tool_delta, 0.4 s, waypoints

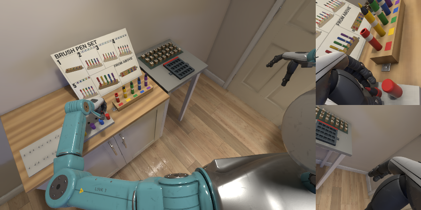R 557 440 492, 0 100 0, -10 0 99, 96, tips 15 -12 123, 21 106 124, 4 106 125. L -258 698 419, 0 100 0, -8 0 -100, 25, tips 15 -27 124, 24 -66 126, 7 -67 125. Base. Camera 742, 5 82 56, 100 -6 0

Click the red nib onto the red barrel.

R500500500 L499500510500500500484t500493500i500511500m500509500 B500500500
